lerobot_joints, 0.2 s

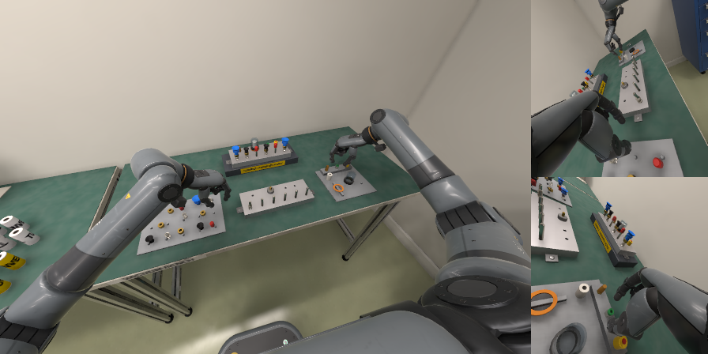R joints 27 61 -7 77 88 -75 -44, 613 -454 58, 2 3 -100, 73 69 3, 19, tips 17 22 124, 26 70 125, 6 44 75, -13 40 67. L joints 30 41 -32 124 58 -77 0, 504 46 83, 1 -3 -100, -48 88 -3, 17, tips 17 -23 124, 26 -69 125, 6 -44 74, -13 -40 66. Torso joints 605. Base. Head -14 45. Camera 130 -19 533, 69 -17 -71, -24 -97 0
{"right_j1.pos": 27.3, "right_j2.pos": 61.0, "right_j3.pos": -7.5, "right_j4.pos": 76.6, "right_j5.pos": 87.9, "right_j6.pos": -74.6, "right_j7.pos": -43.9, "right_grip.pos": 19, "right_thumb_x.pos": 16.9, "right_thumb_y.pos": 21.6, "right_thumb_z.pos": 123.8, "right_index_x.pos": 25.6, "right_index_y.pos": 69.9, "right_index_z.pos": 125.0, "right_middle_x.pos": 5.6, "right_middle_y.pos": 43.6, "right_middle_z.pos": 75.4, "right_ring_x.pos": -13.1, "right_ring_y.pos": 39.9, "right_ring_z.pos": 66.8, "left_j1.pos": 30.4, "left_j2.pos": 40.7, "left_j3.pos": -31.8, "left_j4.pos": 124.3, "left_j5.pos": 58.5, "left_j6.pos": -77.2, "left_j7.pos": -0.1, "left_grip.pos": 18, "left_thumb_x.pos": 16.6, "left_thumb_y.pos": -23.2, "left_thumb_z.pos": 123.6, "left_index_x.pos": 25.6, "left_index_y.pos": -69.5, "left_index_z.pos": 125.4, "left_middle_x.pos": 5.6, "left_middle_y.pos": -44.0, "left_middle_z.pos": 74.2, "left_ring_x.pos": -13.1, "left_ring_y.pos": -40.4, "left_ring_z.pos": 65.8, "t1.pos": 605.2, "forward.pos": 0.0, "left.pos": 0.0, "turn_left.pos": 0.0, "pan.pos": -13.7, "tilt.pos": 44.9}

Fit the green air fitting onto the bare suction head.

{"right_j1.pos": 27.1, "right_j2.pos": 60.9, "right_j3.pos": -7.6, "right_j4.pos": 76.6, "right_j5.pos": 87.8, "right_j6.pos": -74.3, "right_j7.pos": -44.0, "right_grip.pos": 12, "right_thumb_x.pos": 16.9, "right_thumb_y.pos": 23.6, "right_thumb_z.pos": 123.8, "right_index_x.pos": 25.6, "right_index_y.pos": 67.9, "right_index_z.pos": 124.9, "right_middle_x.pos": 5.6, "right_middle_y.pos": 43.6, "right_middle_z.pos": 74.4, "right_ring_x.pos": -13.1, "right_ring_y.pos": 40.9, "right_ring_z.pos": 66.8, "left_j1.pos": 27.5, "left_j2.pos": 46.3, "left_j3.pos": -24.9, "left_j4.pos": 120.4, "left_j5.pos": 73.1, "left_j6.pos": -76.8, "left_j7.pos": -18.2, "left_grip.pos": 18, "left_thumb_x.pos": 16.6, "left_thumb_y.pos": -23.3, "left_thumb_z.pos": 123.7, "left_index_x.pos": 25.6, "left_index_y.pos": -69.6, "left_index_z.pos": 125.4, "left_middle_x.pos": 5.6, "left_middle_y.pos": -44.0, "left_middle_z.pos": 74.4, "left_ring_x.pos": -13.2, "left_ring_y.pos": -40.5, "left_ring_z.pos": 66.1, "t1.pos": 605.2, "forward.pos": -0.1, "left.pos": 0.0, "turn_left.pos": 0.0, "pan.pos": -13.6, "tilt.pos": 44.9}
